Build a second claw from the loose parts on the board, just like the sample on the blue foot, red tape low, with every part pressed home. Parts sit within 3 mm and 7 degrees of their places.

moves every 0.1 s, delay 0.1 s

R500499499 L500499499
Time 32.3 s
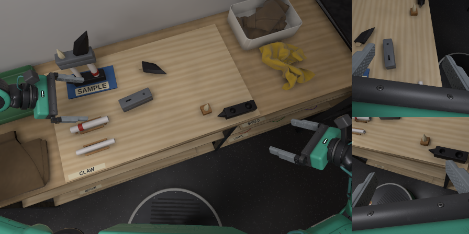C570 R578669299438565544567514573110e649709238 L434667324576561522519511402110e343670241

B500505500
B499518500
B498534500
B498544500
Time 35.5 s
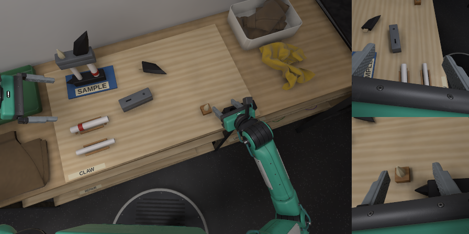C570 R545719341467562572591502541069e607734237 L412667323576561522519511402110e321670241

R483518489501504499500
R491509494
R497503497500501500500
hold
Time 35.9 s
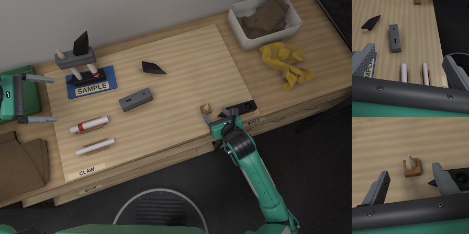C570 R539726337471561574593500536069e600740231 L412667323576561522519511402110e321670241

R501499499
hold
hold
R501499499
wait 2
R499507503500500500487
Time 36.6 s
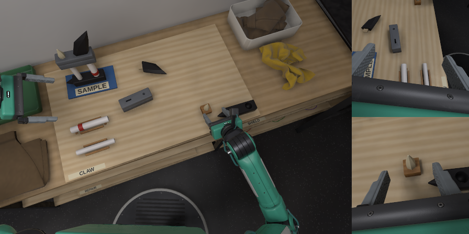C570 R539726337472561574593500536069e600740231 L412667323576561522519511402110e321670241

R497515509500500500475
R494521513
R493521515500500500494
R494519516
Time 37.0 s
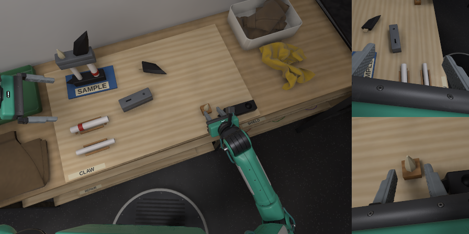C570 R537733341472561574593500536042e597742231 L412667323576561522519511402110e321670241

R494515516
R495512514
R496510512
R498506507
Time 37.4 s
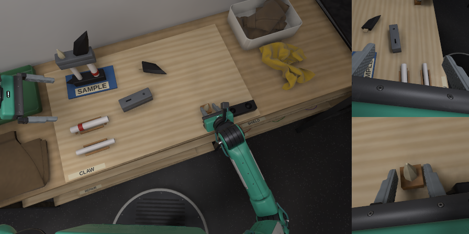C570 R534739348472561574593500536042e593744234 L412667323576561522519511402110e321670241

hold
R501499499
R501499499501500500460
R501499499501500500460
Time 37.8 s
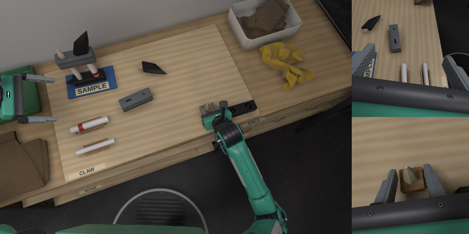C570 R533740349472561574593500536042e592745235 L412667323576561522519511402110e321670241

R501499499500500500466
hold
hold
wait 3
R500490499
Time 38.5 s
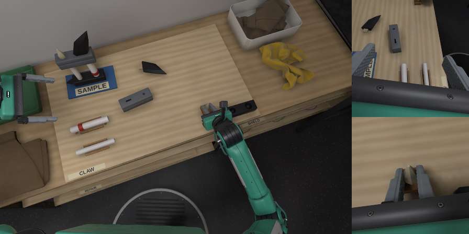C570 R534740349472561574593500536020e592745235 L412667323576561522519511402110e321670241

R499479499500499501500
R493471500500496500500
R484470502500492500500
R467475506500484500500
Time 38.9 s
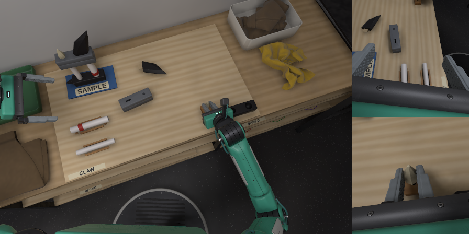C570 R533735349470561574593500537020e592743239 L412667323576561522519511402110e321670241

R452481509500477500500e492490540
R445487510500473500500e487490542
R443490510500472500500e484489542
R443492509500472501500e481488542
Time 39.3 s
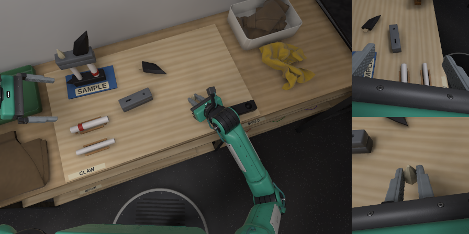C570 R514725353450561561578499563020e589739255 L412667323576561522519511402110e321670241

R443494509500472501500e476487542
R443496508500472500500e471487541
R444498508501472500500
R445500508501473500500
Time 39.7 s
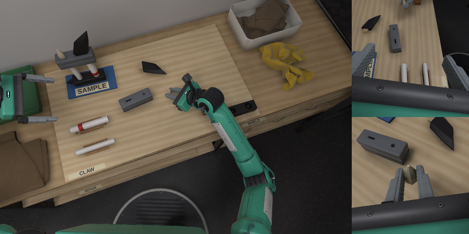C570 R493723356432561540551500586020e579733272 L412667323576561522519511402110e321670241

R449501508500474501500
R459502505500479501500
R472502503500486500500
R487500501500493500500
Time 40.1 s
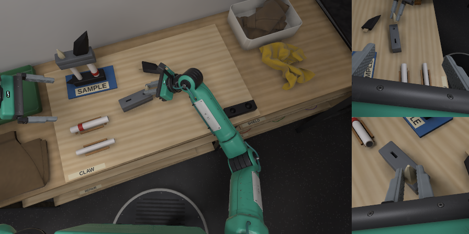C570 R469724360421561509511500599020e565726287 L412667324576561522519511402110e321670241

hold
hold
hold
R501500499
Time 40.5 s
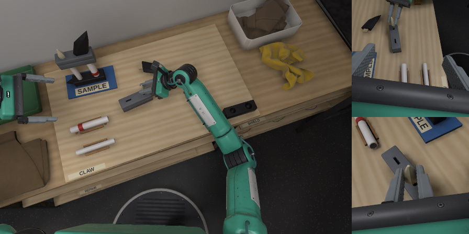C570 R465724360421561504505500600020e562725289 L412667323576561522519511402110e321670241

R500502499501500500500
R501504500502500500500
R501504500502500500500
R501505500502500500500
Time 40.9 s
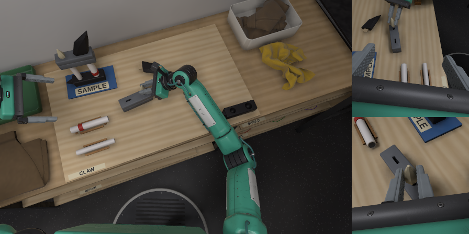C570 R465725360421561505505499600020e562725289 L412667323576561522519511402110e321670241

R501505499502500501500e497506496
R501505499502500501500
R501504499502501501500
R501504500502500500500
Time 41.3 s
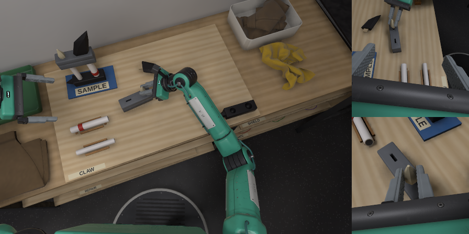C570 R465728360420560507505496600020e561727287 L412667323576561522519511402110e321670241

R501505499501500500500
R500505499
R501505499
R501505499
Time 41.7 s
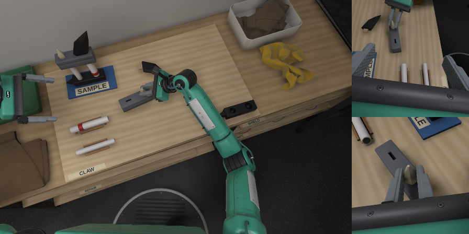C570 R465730361420560508505495600020e562728286 L412667323576561522519511402110e321670241

R501505499
R501504499
R501504499
R501504499
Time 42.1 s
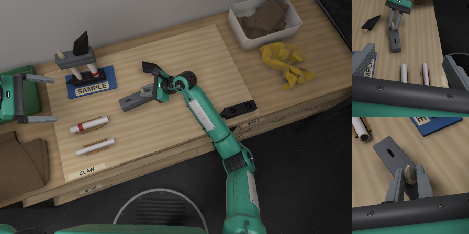C570 R465733360420560508506495600020e562729286 L412667323576561522519511402110e321670241

hold
hold
hold
R501501499500500499520
R501500499
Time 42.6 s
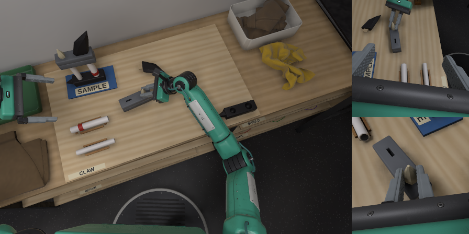C570 R465733360420559508506495600020e562729285 L412667323576561522519511402110e321670241

hold
R501497499501500500500
R501497499
hold
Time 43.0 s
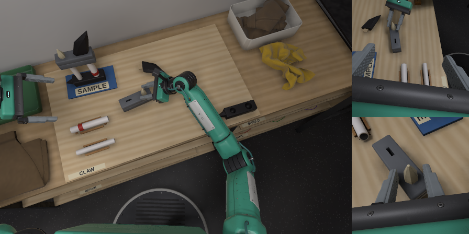C570 R465733360420560508506495600040e562729285 L412667323576561522519511402110e321670241

hold
hold
R509493498
R517486497
R522480496
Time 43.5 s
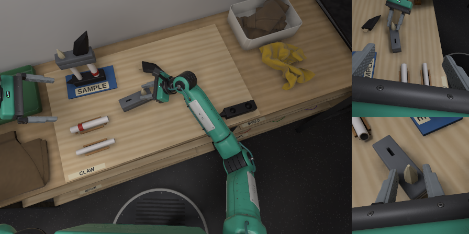C570 R466732360420560508506495600040e563729285 L412667323576561522519511402110e321670241

R518478493500499500506
R503475488500496499500
R484473483499494498508e489490513
R466475479499492497500e476490517
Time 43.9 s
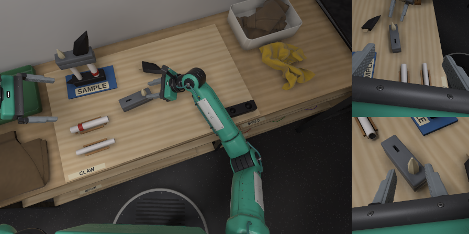C570 R472723358420560506504494600046e568726286 L412667323576561522519511402110e321670241

R456480477499491497506
R452486476499491497500
R451493476499492497506
R450499475500492497500
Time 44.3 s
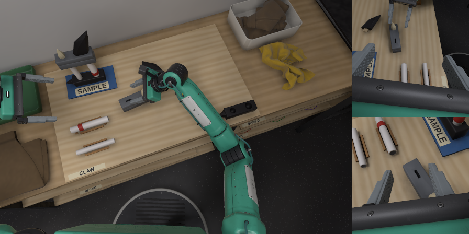C570 R455715349423564496491496600057e557722293 L412667323576561522519511402110e321670241

R450504475500491497506e460495507
R451511476499491497500
R453518477499491497500
R458526479500491497500
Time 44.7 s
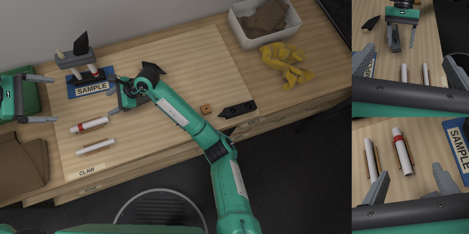C570 R434717338427567485478498598069e541720296 L412667323576561522519511402110e321670241

R462530481500492497500
R471526485499494498500
R481518489500496498500
R492509494500498499500
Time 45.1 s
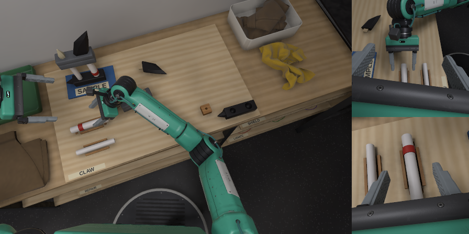C570 R418729331433570477467500594069e529719295 L412667323576561522519511402110e321670241

hold
R501499499
hold
R500500499500500500483
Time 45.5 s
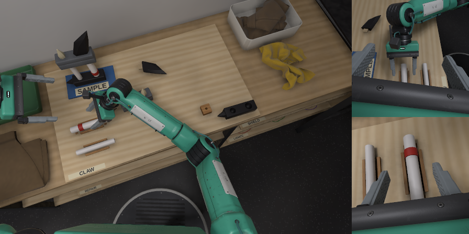C570 R415731329434571475465500594069e527719295 L412667323576561522519511402110e321670241

R498506499e495504496
R496513499501500501472
R494518497
R492519497
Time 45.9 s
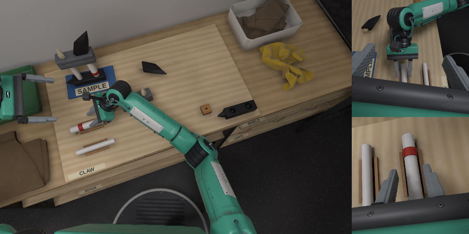C570 R414734329434571475465500594040e525721293 L412667323576561522519511402110e321670241

R489518496
R488515495
R489512494
R491510495500500500503
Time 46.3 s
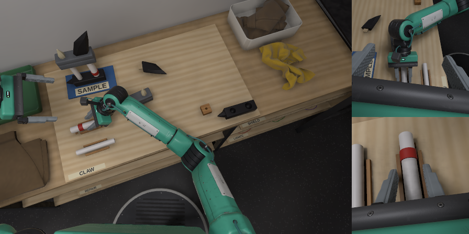C570 R409743327433570476465500594040e522723291 L412667323576561522519511402110e321670241

R495505497
R499501499500500500495
hold
R501499499500500500462
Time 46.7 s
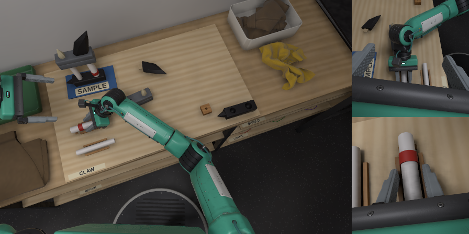C570 R407745327434571475465500594038e520723290 L412667323576561522519511402110e321670241

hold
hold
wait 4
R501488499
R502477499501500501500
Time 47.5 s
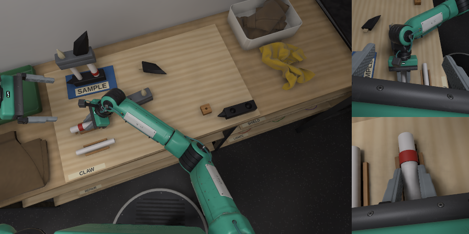C570 R407745327434571475465500594025e520723290 L412667323576561522519511402110e321670241

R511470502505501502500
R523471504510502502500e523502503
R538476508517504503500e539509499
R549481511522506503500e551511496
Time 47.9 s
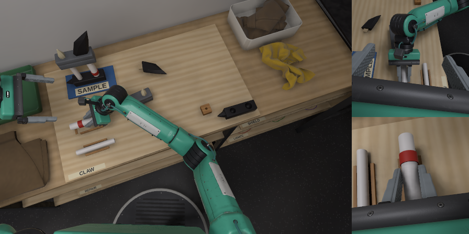C570 R411735328432571482467492594026e526722292 L412667323576561522519511402110e321670241

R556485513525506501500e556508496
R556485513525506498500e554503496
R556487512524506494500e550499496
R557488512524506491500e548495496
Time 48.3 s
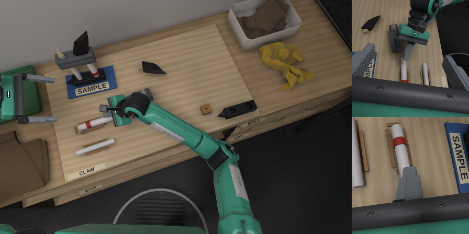C570 R433728334430571512475460588000e549726291 L412667323576561522519511402110e321670241

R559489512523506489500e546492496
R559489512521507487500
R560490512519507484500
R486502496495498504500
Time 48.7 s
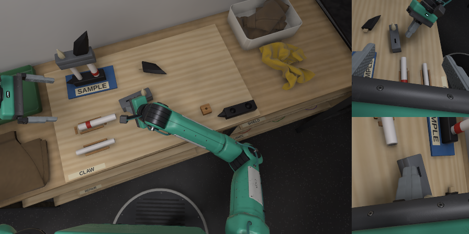C570 R457723340443571542474436573000e569723289 L412667323576561522519511402110e321670241

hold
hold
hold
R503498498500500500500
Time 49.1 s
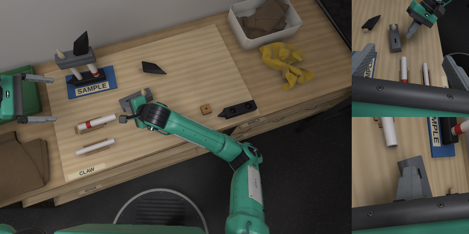C570 R453724339440571538475439575000e566723290 L411667324576561522519511402110e321670241

R499499498499500501514e494503499
R489500498494498503512
R480501496489497506523
R475501495486496507500
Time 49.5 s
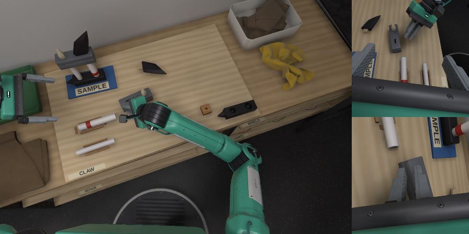C570 R452724338439571535476441577012e565724290 L412667323576561522519511402110e321670241

R473502494483496507526
R473503493482496506500
R473504493482496504517
R473505493482496503500
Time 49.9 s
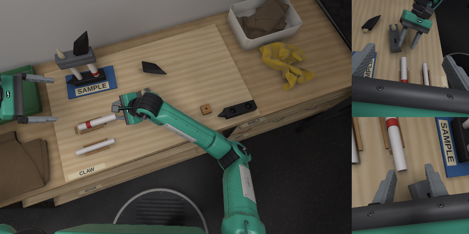C570 R441725336431571515476458588046e555724291 L412667323576561522519511402110e321670241

R474506493482496501506
R475508493481496499500e465496505
R477508494482496498500
R480507494485497498500
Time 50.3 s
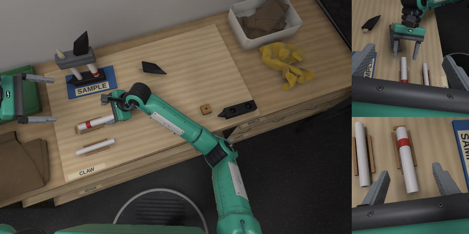C570 R429729333430571491471483594069e542723294 L412667323576561522519511402110e321670241

R486504496489498498500
R494502497
R499500499499499499500
hold
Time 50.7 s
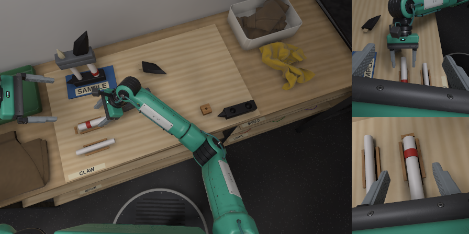C570 R423731332433570477467500595069e533720295 L412667323576561522519511402110e321670241

hold
R499507499500500500484
R497515499500500500471
R494520498
